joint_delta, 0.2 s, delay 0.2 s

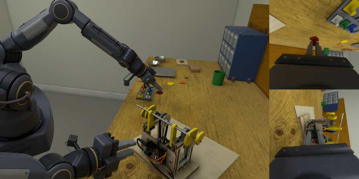R joints -49 -64 -112 128 57 19 -74, 333 -425 906, 95 14 -27, 27 4 96, 22. L joints -38 71 -12 67 -54 14 56, 660 -159 912, 65 -27 -71, 39 92 0, 9. Torso joints 530. Camera 112 -786 1308, 49 75 -44, 84 -54 1

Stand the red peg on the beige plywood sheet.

R495434484488491525455500 L562525680465483509292491 T501
